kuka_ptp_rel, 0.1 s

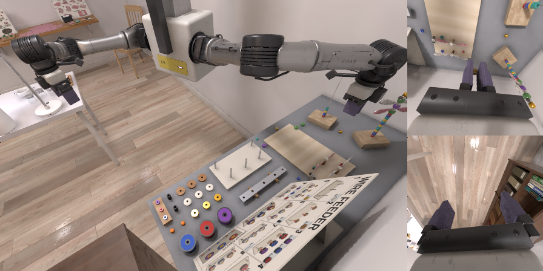R joints 95 21 -72 84 -88 110 -116, 559 -81 1087, 0 0 -100, 0 100 0, 94. L joints 120 48 78 87 70 81 116, 31 783 1012, 0 1 -100, -95 32 0, 12. Torso joints 329. Base. Camera 693 727 1450, -50 -48 -72, -61 79 -10

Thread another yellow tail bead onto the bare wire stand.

L: PTP_REL {A1 1.38, A2 0.73, A3 -2.86, A4 1.51, A5 -0.25, A6 0.83, A7 -2.99}
L: GRIP(8.5)
